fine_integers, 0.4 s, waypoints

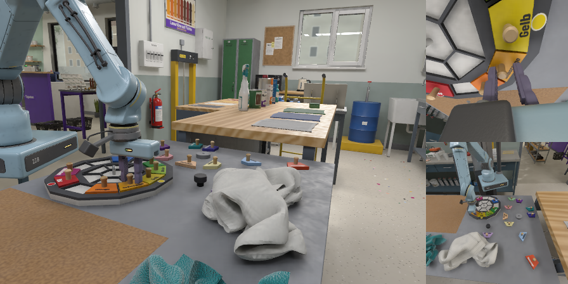R 527 -237 43, 1 0 -100, 96 -29 1, 25. Base. Camera 734 -825 268, -2 97 -23, 100 3 3
52724,-23724,4258,25155,18749,167,2485,0,0,0

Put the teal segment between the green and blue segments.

52476,-23645,4439,25155,18753,155,2485,-1,1,-5
